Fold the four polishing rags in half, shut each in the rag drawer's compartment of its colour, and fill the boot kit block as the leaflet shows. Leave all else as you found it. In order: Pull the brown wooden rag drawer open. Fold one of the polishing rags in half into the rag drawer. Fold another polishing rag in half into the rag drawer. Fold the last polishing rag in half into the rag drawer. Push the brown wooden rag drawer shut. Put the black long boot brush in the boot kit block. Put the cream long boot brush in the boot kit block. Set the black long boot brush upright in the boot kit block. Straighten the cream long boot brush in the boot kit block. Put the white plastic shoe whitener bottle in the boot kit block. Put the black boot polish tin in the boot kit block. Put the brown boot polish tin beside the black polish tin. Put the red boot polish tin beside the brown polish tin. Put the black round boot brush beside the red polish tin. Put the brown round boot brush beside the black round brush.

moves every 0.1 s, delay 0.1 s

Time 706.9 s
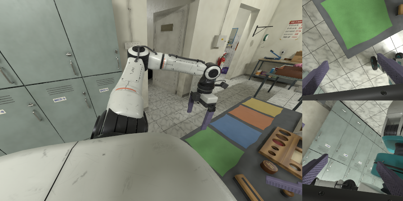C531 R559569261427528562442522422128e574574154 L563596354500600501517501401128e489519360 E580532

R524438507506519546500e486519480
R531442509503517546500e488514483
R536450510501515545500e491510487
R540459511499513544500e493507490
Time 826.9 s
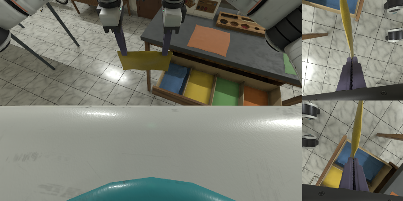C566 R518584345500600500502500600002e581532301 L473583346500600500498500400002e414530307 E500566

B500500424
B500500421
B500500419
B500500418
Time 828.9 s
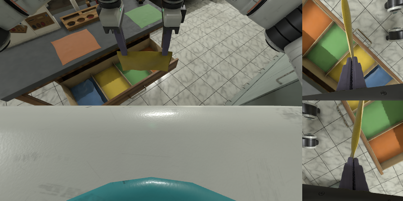C566 R518584345501600500502500600002e579532303 L473583346500600500498500400002e412530305 E500566

L499500500 B500500490
R499500500 B501500499
B504500509
L499500500 B510500521
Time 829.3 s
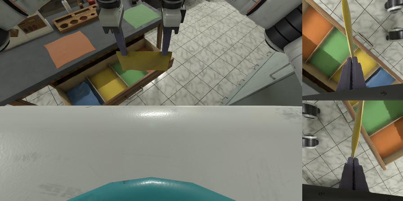C566 R518584345501600500502500600002e577532305 L472583346500600501498501400002e411530305 E500566

R499500501 B517500533
B523501544
L499501500 B527501554
R499500500 B531502562
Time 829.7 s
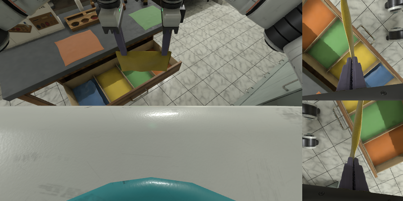C566 R517584345501600500502500600002e576532307 L472583346500600501498501400002e409530304 E500566

R499500500 L499500500 B534502568
L499500501499499500500 B536502572
R499500501500499500500 L499500500 B537503574
L500500499500500500500 B538503575
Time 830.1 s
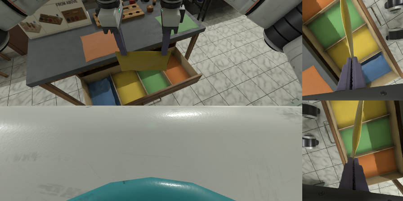C566 R517584345501600500502500600002e575532308 L472583346500600500498500400002e409530304 E500566

L499500500 B537503574
B535502570
B532502563
R501500499 B528501556
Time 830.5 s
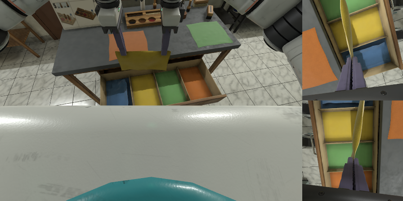C566 R517584345501600499502501600002e575532307 L472583346500600500498500400002e409530304 E500566

B523501547
L501499499 B518501537
B513501526
L501500500 B507500514
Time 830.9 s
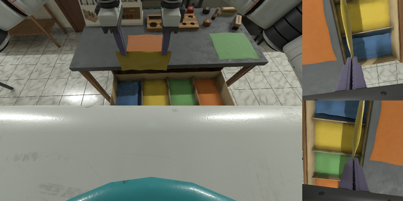C566 R517584345501600499502500600002e577532305 L472583346500600500498500400002e411530304 E500566

R502499499 L502500500
R502499499
R501500500500501501500
hold
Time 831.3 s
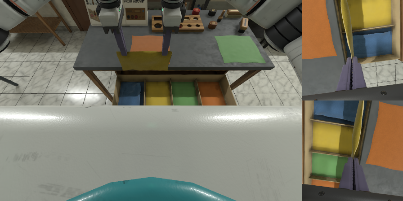C566 R518584345501600500502500600002e578532304 L472583346500600500498500400002e411530305 E500566

hold
hold
hold
hold
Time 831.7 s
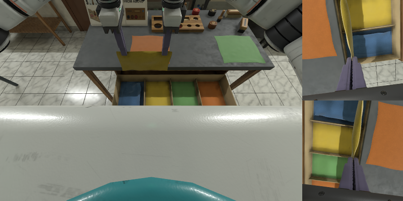C566 R518584345500600500503500600002e578532304 L472583346500600500498500400002e412530305 E500566

hold
hold
hold
hold
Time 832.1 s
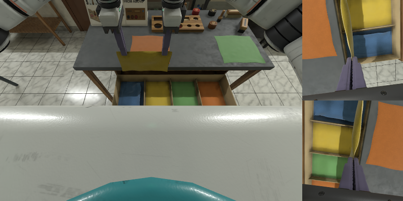C566 R518584345500600500503500600002e578532304 L472583346500600500498500400002e412530305 E500566

hold
R500500500500499500500 L500500498500499500500
R500500500500498500500 L500500496500498500500
R500500500500496500500 L501500493500496500500
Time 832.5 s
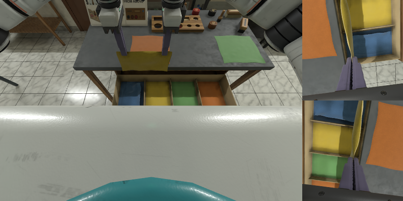C566 R518584345500600500502500600002e578532304 L472583345500600500499500400002e411531304 E500566

R500500499500493500500 L501500490500494500500
R499500499500491500500 L501500486500491500500
R499500499500490500500 L502500484500490500500
R499500499500488500500 L502500481500489500500
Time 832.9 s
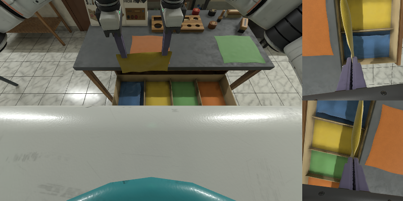C566 R518584345500600500491500600002e578532304 L473583340500600501510501400002e409531303 E500566

R499500499500487500500 L503500480499487500500
R498500499501487500500 L503500479499486500500
R497500499501486500500 L504500479500486500500
R497500499500486500500 L504500479500486500500
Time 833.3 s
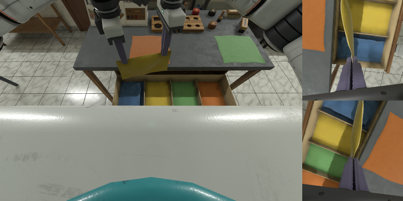C566 R517584344500600500471500596002e578532304 L474583331500600501529501404002e406532302 E500566

R496500499500486500500 L505500479499487500500
R496500500500487500500 L505500480499487500500
R496501500500487500500 L506501481499486500500
R495501499500486500500 L506501482499486500500
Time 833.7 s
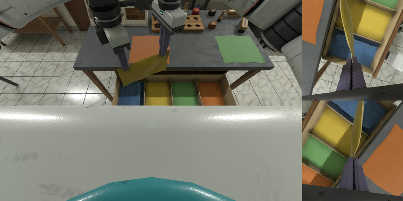C566 R515584344500600500452500588002e576532304 L476583322500600501549501413002e405533302 E500566

R494502499500486500500 L507502483500486500500e501497501
R494503499500486500500e496498501 L507503483500486500500
R493504499500486500500 L507503483499487500500
R493505499500487500500 L508505483499487500500
